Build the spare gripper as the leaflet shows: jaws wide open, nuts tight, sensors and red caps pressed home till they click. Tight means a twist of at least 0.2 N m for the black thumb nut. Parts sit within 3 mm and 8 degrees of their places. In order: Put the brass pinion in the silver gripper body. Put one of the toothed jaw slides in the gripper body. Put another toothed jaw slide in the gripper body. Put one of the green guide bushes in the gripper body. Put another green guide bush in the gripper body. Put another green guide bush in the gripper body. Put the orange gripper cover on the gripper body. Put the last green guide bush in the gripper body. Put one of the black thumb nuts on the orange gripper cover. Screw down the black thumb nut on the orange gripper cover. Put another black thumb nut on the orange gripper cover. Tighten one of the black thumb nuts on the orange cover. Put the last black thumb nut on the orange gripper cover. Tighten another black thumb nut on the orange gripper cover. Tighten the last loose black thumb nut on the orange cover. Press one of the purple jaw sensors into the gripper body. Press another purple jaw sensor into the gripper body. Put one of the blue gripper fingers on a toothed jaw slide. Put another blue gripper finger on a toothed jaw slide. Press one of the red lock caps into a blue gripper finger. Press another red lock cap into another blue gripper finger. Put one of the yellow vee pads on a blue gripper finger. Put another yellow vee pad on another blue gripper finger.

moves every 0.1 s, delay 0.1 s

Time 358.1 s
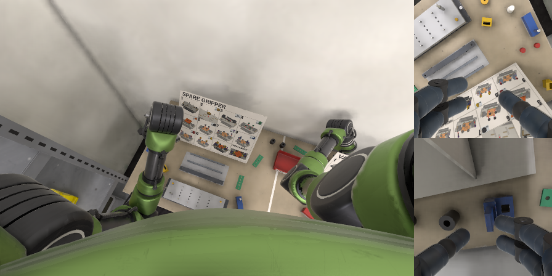C566 R659721324512599496413512548026t500478646i512521647m488521647e578649275 L467654321500600499447501585032t500525646i512476646m488476647e447654247 E496567

R494530499
R497531499
R498525499
R499517499
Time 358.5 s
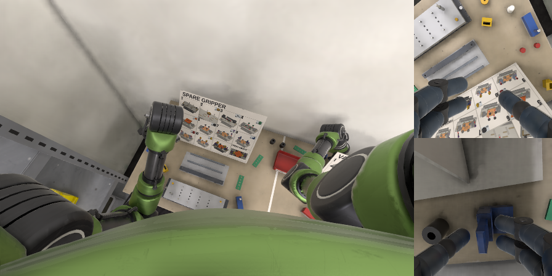C566 R658731324512599496411512544026t500478646i512521647m488521647e579648276 L467654321500600499447501585032t500525646i512476646m488476647e447654248 E496567

R499508499
R499503499
R499501499
hold
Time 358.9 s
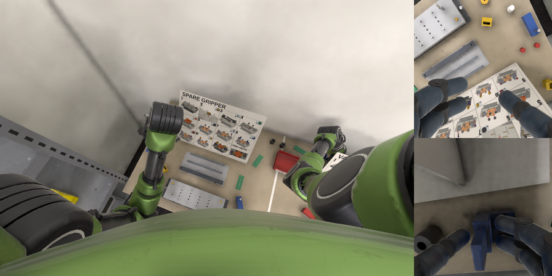C566 R658735324512599496411512544026t500478646i512520647m488521647e580648277 L467654321500600499447501585032t500525646i512476646m488476647e447654247 E496567

hold
Rt500504500i500496500m500496500
Rt500505500m500495500
Rt500505500i500496500m500495500
Rt500505500i500496500m500495500
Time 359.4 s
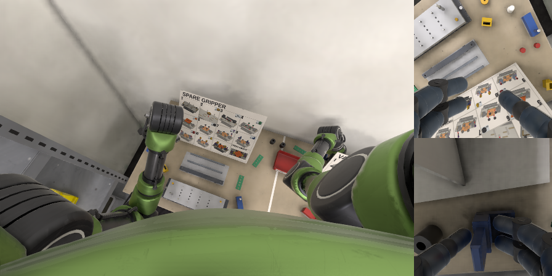C566 R658735324512599496411512544021t500480646i512518646m488518647e580648278 L467654321500600499447501585032t500525646i512476646m488476647e447654247 E496567

Rt500505500i500496500m500495500
Rt500505500i500496500m500495500
Rt500501500i500499500m500499500
Rt500512495i500491497m500490496
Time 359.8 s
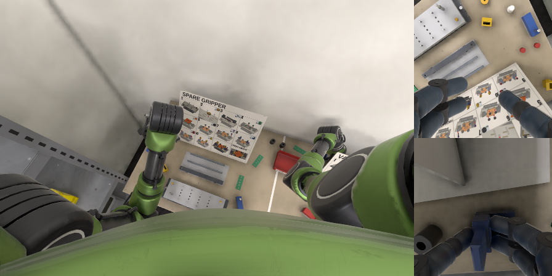C566 R658735324512599496411512544013t500484646i512515647m488515647e580648277 L467654321500600499447501585032t500525646i512476646m488476647e447654247 E496567

Rt500524487i500483492m500481491
Rt500531481i500476488m500475487
hold
Rt500529483m500475488
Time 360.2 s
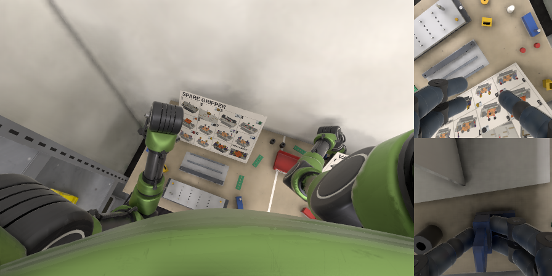C566 R658735324512599496411512544010t500487644i512514646m488514646e580648277 L467654321500600499447501585032t500525646i512476646m488476647e447654247 E496567

R499497499i500476488
R499484499500499500500
R499468500500497500500
R496449507502491501500
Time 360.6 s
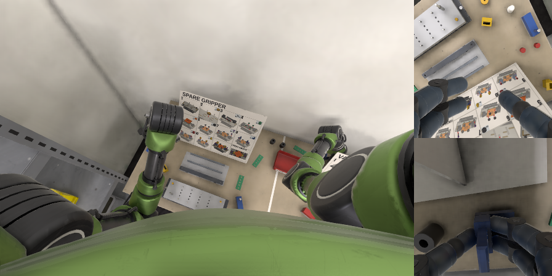C566 R658732324511599496411512543009t500487644i512514646m488514647e579648277 L467654321500600499447501585032t500525646i512476646m488476647e447654247 E496567

R490436515504485502500
R484428522504481501500
R479427523503480500500
R472429516500480500500
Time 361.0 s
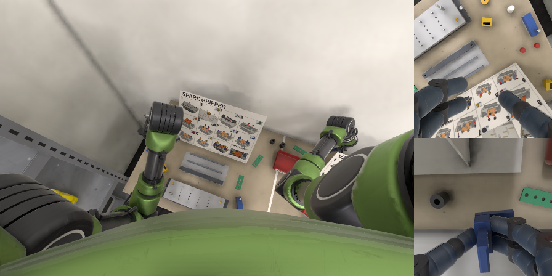C566 R654711330511599502404510527009t500487644i512514646m488514647e574651272 L467654321500600499447501585032t500525646i512476646m488476647e447654248 E496567

R465433510496481501500
R453444509494481503500
R441456513494481504500t500527485m500474487
R432467517495481504500
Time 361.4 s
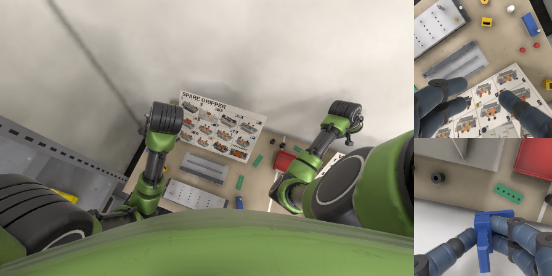C566 R641689335509600500400509504009t500487644i512514646m488514647e568652268 L467654321500600499447501585032t500525646i512476646m488476647e447654247 E496567

R428473520496482504500
R428476522498482503500
R428476524499482502500
R429475524500481502500
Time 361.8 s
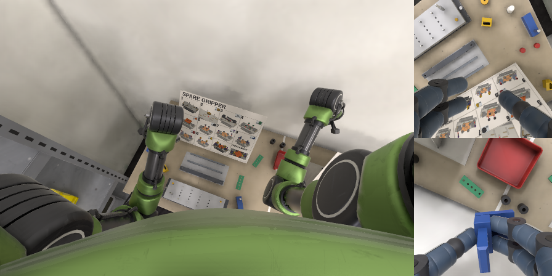C566 R614678343506600498402506479009t500487644i512514646m488514647e562653266 L467654321500600499447501585032t500525646i512476646m488476647e448654247 E496567

R429473524500481502500
R431469523501481501500
R432466523501482501500
R431468523501482501500
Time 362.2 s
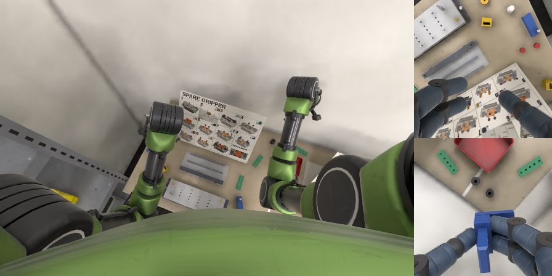C566 R593669350506600499409505459009t500487644i512514646m488514647e559653267 L467654321500600499447501585032t500525646i512476646m488476647e447654247 E496567

R429473523501482502500
R427481523501482503500
R427487522500482504500
R432491518499484505500
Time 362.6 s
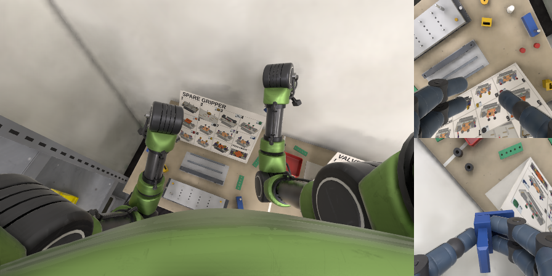C566 R569660359505600502420505441009t500487644i512514646m488514647e556652273 L467654321500600499447501585032t500525646i512476646m488476647e448654247 E496567

R441492513499486504500
R461495507499491503500
R481497503
hold
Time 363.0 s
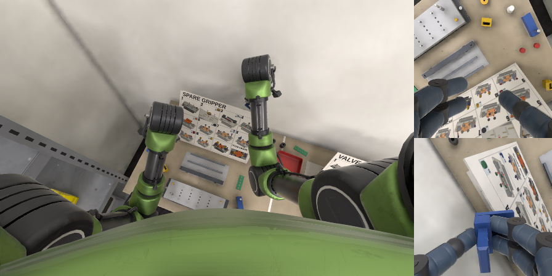C566 R550658363501600500430501429009t500487644i512514646m488514647e551650279 L467654321500600499447501585032t500525646i512476646m488476647e448654247 E496567

hold
hold
hold
hold
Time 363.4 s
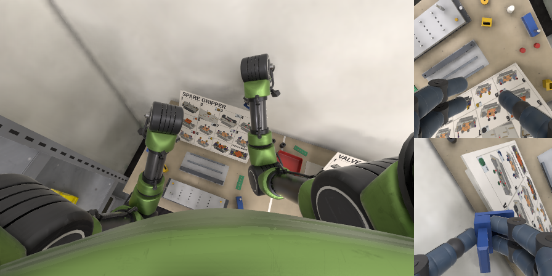C566 R550658363500600500430500429009t500487644i512514646m488514647e551650280 L467654321500600499447501585032t500525646i512476646m488476647e447654247 E496567

B498499499
B493497496
Ri500475487m500473486 B486494493
B479490489
B471486485
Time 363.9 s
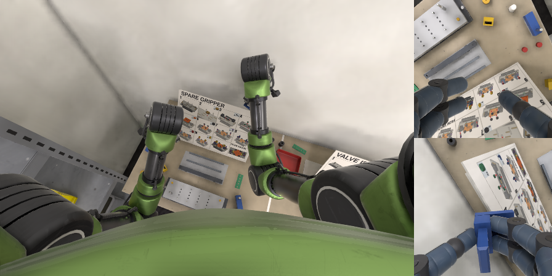C567 R550658362500600500430500429009t500487644i512514646m488514647e553650276 L467655320500600499447501585032t500525646i512476646m488476647e450654244 E496567

B464484481
B458481477
B453479475
B448477473
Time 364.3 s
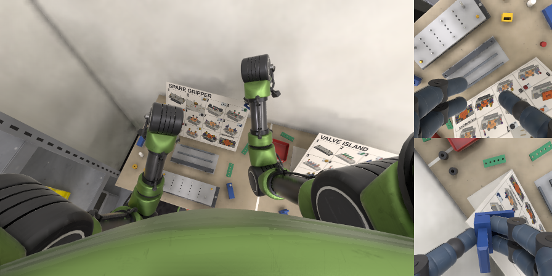C566 R550658362500600500430500429009t500487644i512514646m488514647e551650279 L467654320500600499447501585032t500525646i512476646m488476647e448654246 E496567

B444476470
Rt500526486 B440474468
B438473467
B436472466
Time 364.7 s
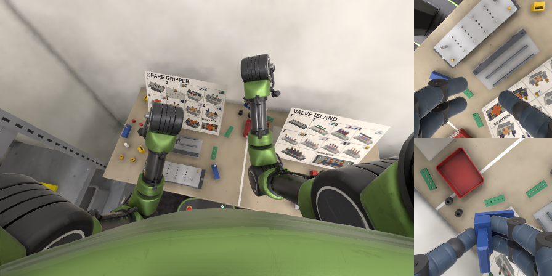C567 R550658362500600500430500429009t500487644i512514646m488514647e551650279 L467654321500600499447501585032t500525646i512476646m488476647e448654246 E496567

B436472466
B436472466
B437473467
L498500500 B439474468
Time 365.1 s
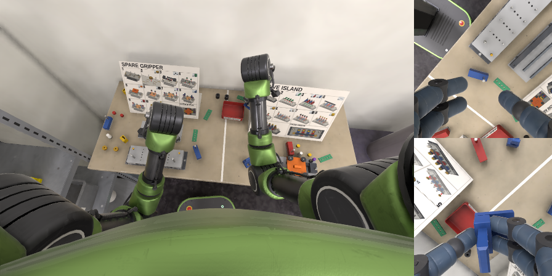C566 R550658363500600500430500429009t500487644i512514646m488514647e550650280 L467654321500600499447500585032t500525646i512476646m488476647e447654247 E496567

B443475469
B447476471
B451478474
B456481477
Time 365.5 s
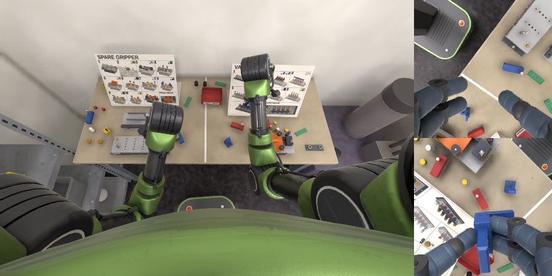C566 R550658364500600500430500429009t500487644i512514646m488514647e552650278 L467654322500600500447500585032t500525646i512476646m488476647e449654246 E496567

B462483480
B469486483
B475489487
B483492491
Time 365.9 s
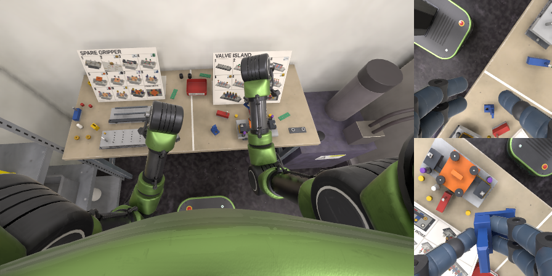C566 R549658364500600501430500429009t500487644i512514646m488514647e550650281 L467654322500600500447500585032t500525646i512476646m488476647e447654249 E496567

B490495495
hold
hold
hold
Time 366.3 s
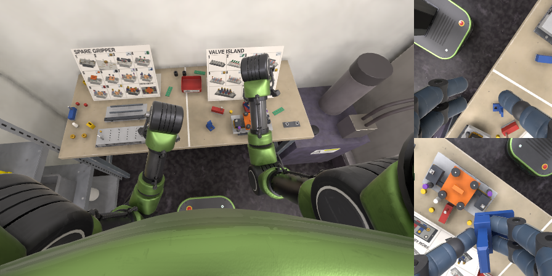C566 R549658364500600501430500429009t500487644i512514646m488514647e550650281 L467654322500600500447500585032t500525646i512476646m488476647e447654248 E496567

hold
hold
hold
hold
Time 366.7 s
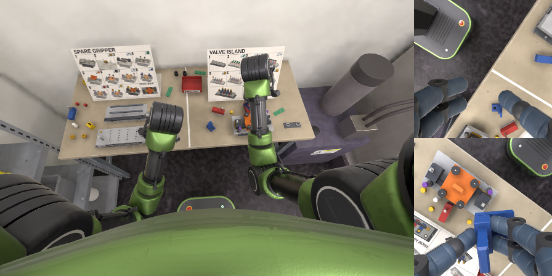C566 R550658363500600500430500429009t500487644i512514646m488514647e551650279 L467654321500600499447501585032t500525646i512476646m488476647e448654247 E496567

hold
hold
R498524504500510500500t500525487i500474486m500472485
R497549509501521500500
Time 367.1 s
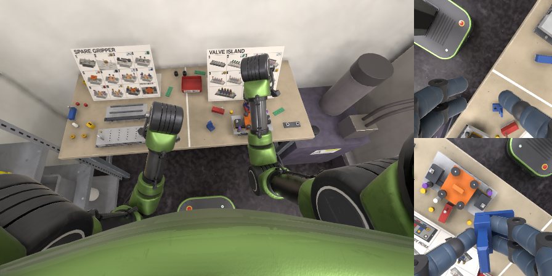C566 R550658363500600500429500429009t500487644i512514646m488514647e551650280 L467654321500600499447501585032t500525646i512476646m488476647e448654248 E496567

R496569511501529500500
R496574513502531500500
R496576512501532500500
R497576512502532500500
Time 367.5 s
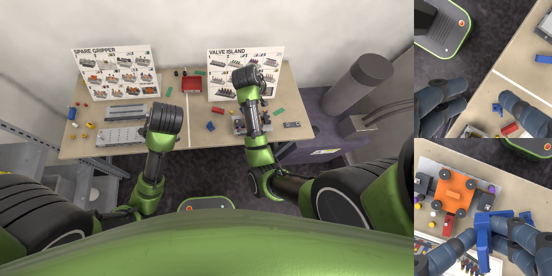C566 R548678367500600501412500452009t500487644i512513646m488513646e551651278 L467654321500600499447501585032t500525646i512476646m488476647e448654247 E496567

R497571509502529500500
R498560506502523500500
R499538502501514500500
R499518500
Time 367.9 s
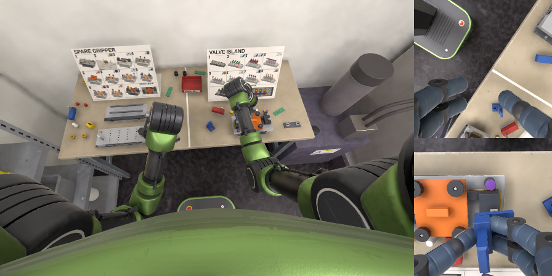C566 R548704371501600502401501485009t500487644i512513646m488513646e549649283 L467654321500600499447501585032t500525646i512476646m488476647e448654247 E496567

R500504499
hold
hold
hold
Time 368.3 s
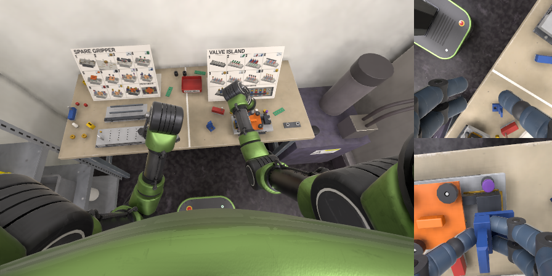C566 R547709371501600502400501491009t500487644i512513646m488513646e549649284 L467654321500600499447501585032t500525646i512476646m488476647e448654247 E496567

hold
R501504500500501500500
R502508500500502500500
R504512499500502500500
R504512499500502500500
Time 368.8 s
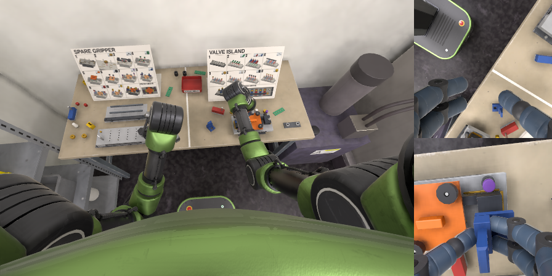C566 R548711371501600502400501492009t500487644i512513646m488513646e549648285 L467654321500600499447501585032t500525646i512476646m488476647e448654247 E496567

R503510499
R501506500
R500504499
R500504499
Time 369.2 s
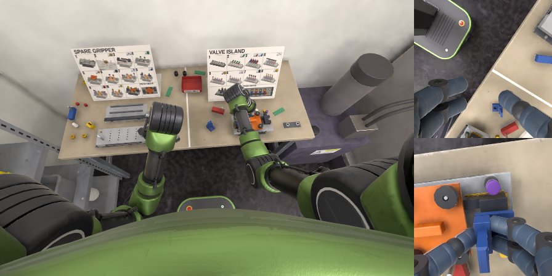C566 R549714371501600502400501494009t500487644i512513646m488513646e549648285 L467654321500600499447501585032t500525646i512476646m488476647e448654247 E496567

R500505499
R500505499
hold
hold
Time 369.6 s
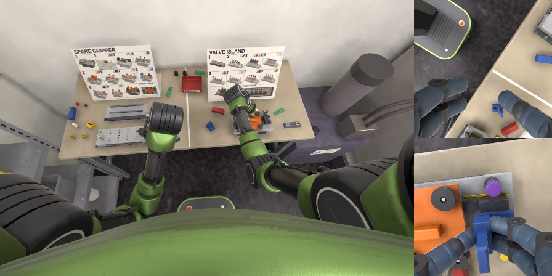C566 R549716371501600502400501494009t500487644i512513646m488513646e549648285 L467654321500600499447501585032t500525646i512476646m488476647e448654247 E496567

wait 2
R499500499t500519491i500480490m500478489
Rt500507498i500493497m500492497
Rt500499500i500501500m500501500
Rt500498500i500502500m500502500
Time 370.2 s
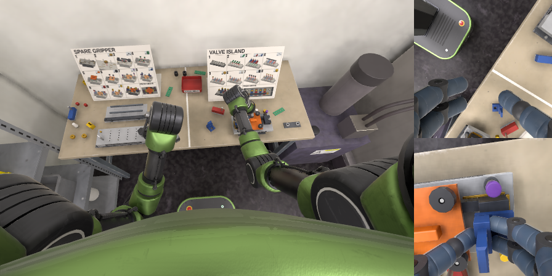C566 R549717371501600502400501494010t500486645i512513646m488513646e549648285 L467654321500600499447501585032t500525646i512476646m488476647e448654247 E496567

Rt500498499i500503500m500503500
Rt500497500i500504500m500504500
Rt500497500
Rt500498500i500502500
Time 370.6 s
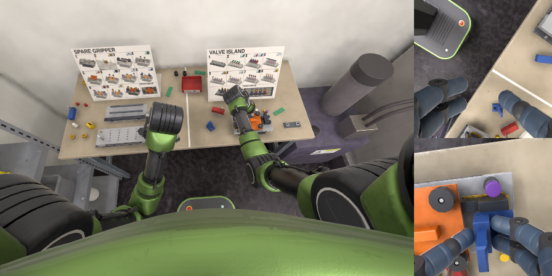C566 R549717372501600502400501494017t500483645i512517646m488517647e549648286 L467654321500600499447501585032t500525646i512476646m488476647e448654247 E496567

Rt500498500i500501500m500502500
Ri500501500
Rt500498501
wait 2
R500477498509501500500
R499458497519504501500i500501500
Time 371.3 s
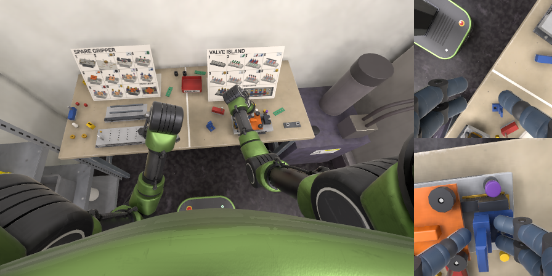C566 R549717372501600502400501494024t500479646i512520646m488520647e549648285 L467654321500600499447501585032t500525646i512476646m488476647e448654247 E496567

R498454495525514504500
R495465495526526509500t500499500m500501500
R491477496524535514500
R487483498522538518500i500501500
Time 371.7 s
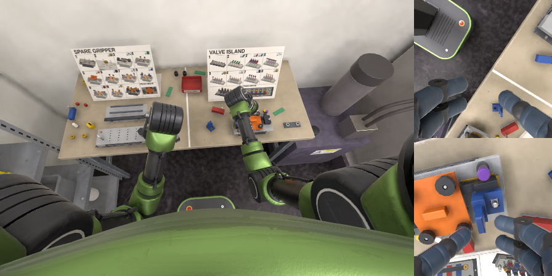C566 R548703371499596527400496508024t500479646i512520646m488520647e551652274 L467654321500600499447501585032t500525646i512476646m488476647e448654247 E496567

R483488500517539521500t500499500
R480490500512538524500t500499500i500501500m500501500
R478492500507538526500i500501500
R477494500503538528500t500499500i500501500m500501500
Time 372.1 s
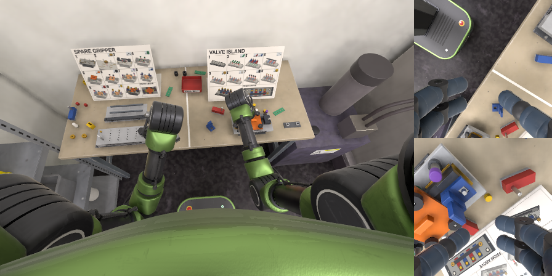C566 R542698372495587550418468548026t500478646i512521646m488521647e552653269 L467654322500600499447501585032t500525646i512476646m488476647e448654248 E496567

R476496500500539529500
R476497500497538529500t500499500i500501500m500501500
R475498500495538529500
R475499501494538529500t500499500i500501500m500501500
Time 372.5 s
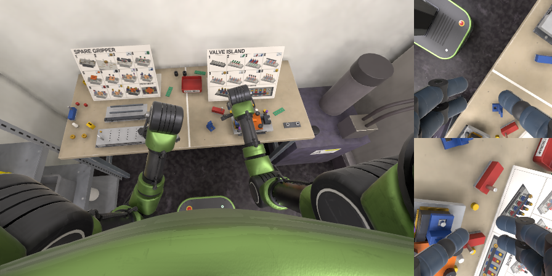C566 R533697372491583555470445578029t500476646i512522647m488522647e552652273 L467654321500600499447501585032t500525646i512476646m488476647e448654248 E496567

R475499501493538529500i500501500
R476499501492538528500t500499500i500501500m500502500
R476500501489538527500i500501500
R476501501486539525500t500499500i500501500
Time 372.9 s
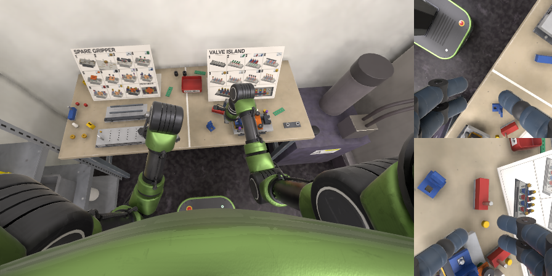C566 R525697373488584553520450584030t500476646i512523647m488523647e552652274 L467654321500600499447501585032t500525646i512476646m488476647e448654247 E496567

R476502502482539521500i500501500
R477503502479539517500t500499500i500501500
R478506502476538513500
R479508502475539509500
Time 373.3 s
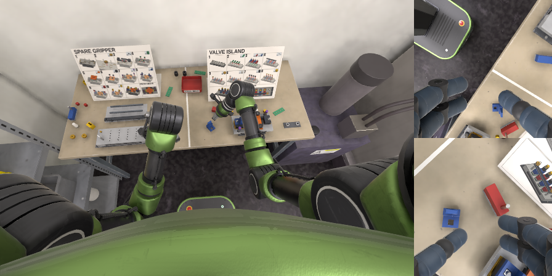C566 R516698374488590541568477570032t500475646i512524647m488524647e551651278 L467654321500600499447501585032t500525646i512476646m488476647e448654248 E496567

R481511502475540505500
R483514502476541503500
R485517501479543501500
R488519501483544500500
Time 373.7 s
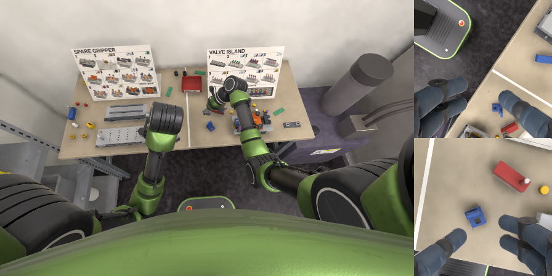C566 R510702374495599516594499533033t500474646i512524647m488524647e549648286 L467654321500600499447501585032t500525646i512476646m488476647e448654247 E496567

R491521500489546499500
R494522500494547500500
R496524498498547500500
R498525498500547500500
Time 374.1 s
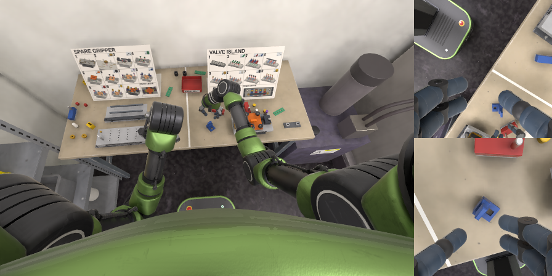C566 R506709374500600500598500478033t500474646i512524647m488524647e547647287 L467654321500600499447501585032t500525646i512476646m488476647e448654247 E496567

R499527498501544500500
R500527499501538500500
R500519499501525500500
R500509499
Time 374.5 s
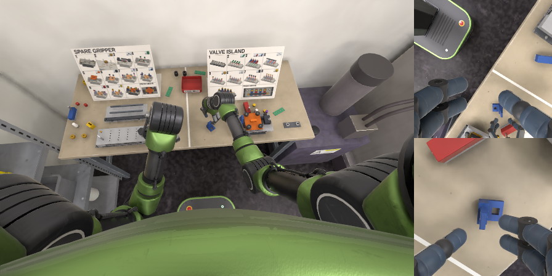C566 R506719374500600499573499431033t500474646i512524647m488524647e546649282 L467654321500600499447501585032t500525646i512476646m488476647e448654247 E496567

hold
hold
R500499499501500500500
hold
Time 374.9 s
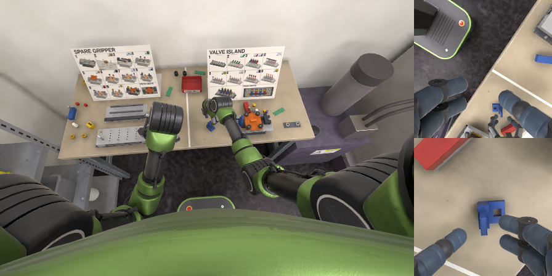C566 R506721374500600500565500424033t500474646i512524647m488524647e546649281 L467654321500600499447501585032t500525646i512476646m488476647e448654247 E496567

hold
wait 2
R501500498
hold
hold
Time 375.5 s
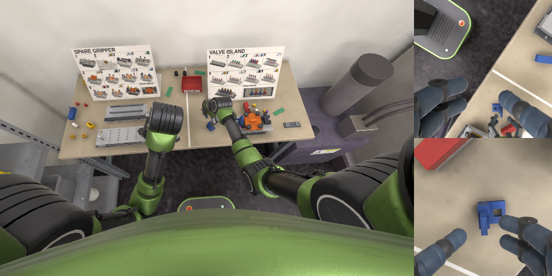C566 R506721374500600500565500424033t500474646i512524647m488524647e546649280 L467654321500600499447501585032t500525646i512476646m488476647e448654247 E496567

R501499499
hold
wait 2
R499510498500501500500
R498520498499502500500
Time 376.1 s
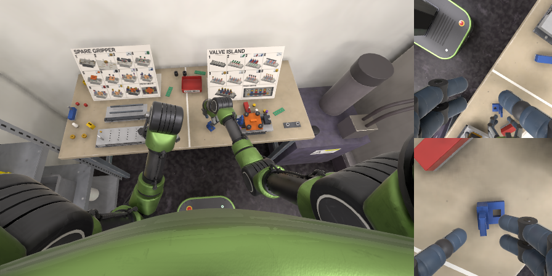C566 R506721374500600500565500424033t500474646i512524647m488524647e546650280 L467654321500600499447501585032t500525646i512476646m488476647e448654247 E496567

R499530498499502500500
R499531499
R500526499
R500517499
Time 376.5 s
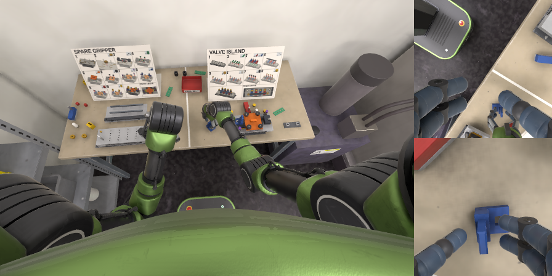C566 R505731374500600499564499423033t500474646i512524647m488524647e545649283 L467654321500600499447501585032t500525646i512476646m488476647e448654247 E496567

R500509499
hold
R500501499
hold
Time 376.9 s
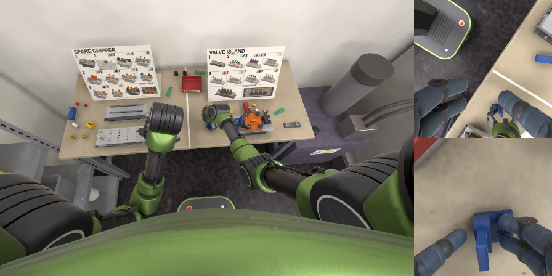C566 R505735374500600499564500423033t500474646i512524647m488524647e545648285 L467654321500600499447501585032t500525646i512476646m488476647e448654247 E496567

hold
Rt500505500i500496500m500495500
Rt500506500i500495500m500494500
Rt500506500i500495500m500494500
Rt500506500i500495500m500494500
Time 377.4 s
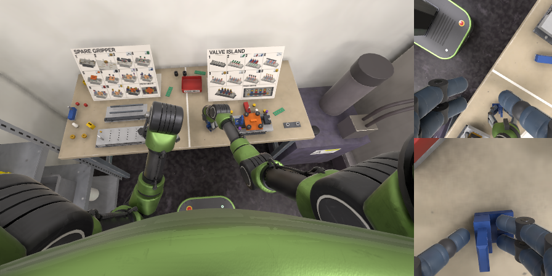C566 R505735374500600499564500423025t500479646i512521647m488520647e544648285 L467654321500600499447501585032t500525646i512476646m488476647e448654247 E496567

Rt500506500i500495500m500494500
Rt500506500i500495500m500494500
Rt500506500i500495500m500494500
Rt500501499i500495500m500498499
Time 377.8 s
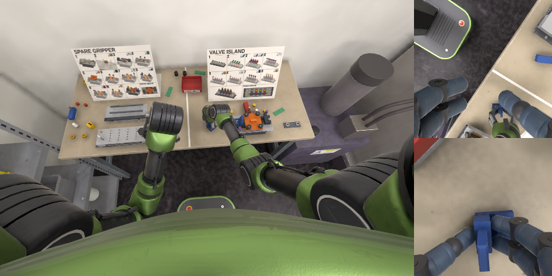C566 R505735374500600499564500423014t500485646i512516647m488515648e544648285 L467654321500600499447501585032t500525646i512476646m488476647e448654247 E496567

Rt500507497i500496498m500494497
Rt500519491i500487494m500484493
Rt500529484i500479490m500477489
Rt500531481i500476488m500474487
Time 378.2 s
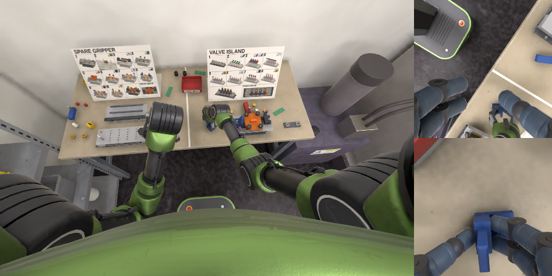C566 R505735374500600499564500423011t500486645i512514646m488514647e544648285 L467654321500600499447501585032t500525646i512476646m488476647e448654247 E496567

Rt500530482
Rm500473487
R500497499
R500485499
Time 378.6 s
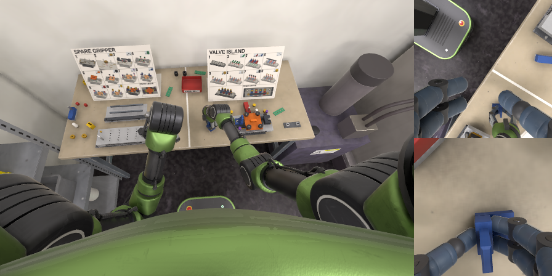C566 R505735374500600499564500423009t500488644i512514646m488514647e544648285 L467654321500600499447501585032t500525646i512476646m488476647e448654247 E496567

R500469499500498500500
R500449499500493500500
R501434499500488499500
R503426499500484499500
